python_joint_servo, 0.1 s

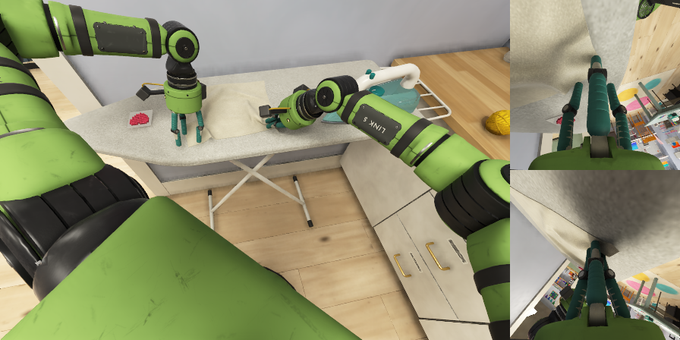R joints 82 -8 -92 61 -83 46 -111, 501 253 896, 7 66 -75, -7 -75 -66, 4. L joints -24 108 10 111 107 -85 -6, 323 413 900, -28 -1 -96, -46 -88 14, 49. Torso joints 675. Camera 106 39 1331, 45 31 -84, 56 -83 0
right.servo_j([1.433, -0.131, -1.597, 1.072, -1.448, 0.811, -1.940])
right.gripper.move(0.004)
left.servo_j([-0.422, 1.881, 0.170, 1.940, 1.872, -1.479, -0.096])
left.gripper.move(0.049)
torso.move(0.675)

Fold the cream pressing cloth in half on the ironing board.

right.servo_j([1.426, -0.140, -1.600, 1.058, -1.446, 0.814, -1.949])
right.gripper.move(0.000)
left.servo_j([-0.582, 2.027, 0.264, 1.801, 2.044, -1.558, -0.171])
